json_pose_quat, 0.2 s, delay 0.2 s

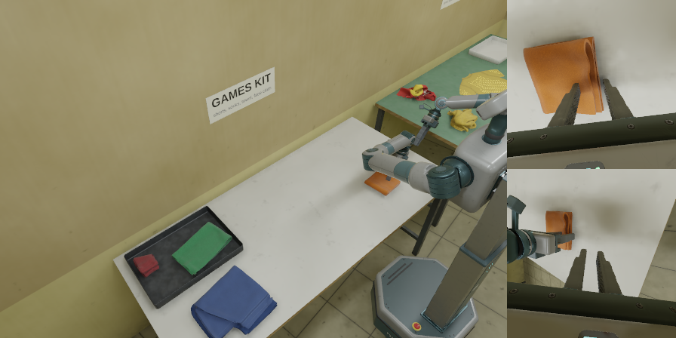R 497 -326 147, -1 59 -81, 2 -81 -59, 20. L 476 -111 23, -3 26 -96, 10 -96 -26, 46. Base. Camera -327 1374 1625, 60 -40 -70, -60 -80 -6
{"right": {"position": [0.497, -0.326, 0.147], "rotation": [0.311, -0.950, -0.009, 0.003], "gripper": 0.020}, "left": {"position": [0.476, -0.111, 0.023], "rotation": [0.132, -0.990, -0.050, 0.010], "gripper": 0.046}, "base": [0.000, 0.000, 0.000]}

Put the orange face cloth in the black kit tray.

{"left": {"position": [0.476, -0.110, 0.019], "rotation": [0.135, -0.990, -0.049, 0.010], "gripper": 0.043}}
